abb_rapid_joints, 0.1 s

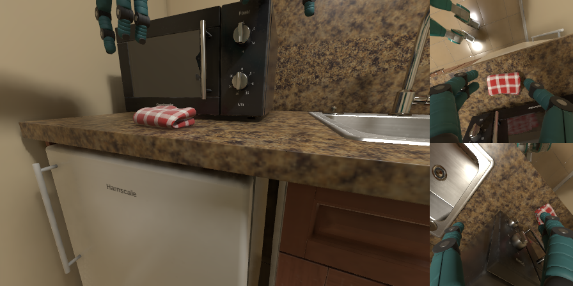R joints 158 0 107 87 57 104 34, 480 -299 1149, 0 0 -100, 0 100 0, 126, tips 0 -75 146, 12 74 147, -12 74 147. L joints 145 37 -96 70 -55 92 85, 524 -14 1064, -1 1 -100, 91 42 -1, 78, tips 0 48 146, 12 -47 147, -12 -47 147. Torso joints 395. Camera 183 -36 969, 89 -38 -26, -39 -92 0
T_ROB_R: MoveAbsJ [158.5,-0.2,106.8,87.3,57.0,104.5,34.4], vmax, fine, tool0;
T_ROB_R: g_MoveTo 126.1;
T_ROB_R: Set_thumb [0.0,-74.9,145.6];
T_ROB_R: Set_index [11.5,73.6,146.7];
T_ROB_R: Set_middle [-11.5,73.6,146.7];
T_ROB_L: MoveAbsJ [145.5,36.5,-95.8,69.6,-55.4,91.6,85.3], vmax, fine, tool0;
T_ROB_L: g_MoveTo 78.0;
T_ROB_L: Set_thumb [0.0,48.0,145.6];
T_ROB_L: Set_index [11.5,-47.1,146.6];
T_ROB_L: Set_middle [-11.5,-47.0,146.8];
Set_torso [395.0];

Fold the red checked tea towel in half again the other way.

Stop;
